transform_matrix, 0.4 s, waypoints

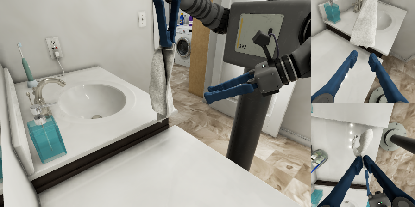R 574 41 1210, 0 0 -100, -91 -42 0, 3. L 498 156 1074, 47 -72 -51, -84 -54 0, 30. Camera 873 480 1301, -44 -76 -47, -86 51 -3
right matrix: 0.418 -0.908 -0.001 0.574 -0.908 -0.418 -0.002 0.041 0.001 0.002 -1.000 1.210; gripper: 0.003
left matrix: 0.275 -0.841 0.466 0.498 -0.432 -0.541 -0.721 0.156 0.859 -0.003 -0.512 1.074; gripper: 0.030

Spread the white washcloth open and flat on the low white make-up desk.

right matrix: 0.419 -0.908 -0.001 0.574 -0.908 -0.419 -0.001 0.041 0.001 0.001 -1.000 1.210; gripper: 0.000
left matrix: 0.190 -0.942 0.276 0.529 -0.545 -0.335 -0.769 0.147 0.817 -0.005 -0.577 1.063
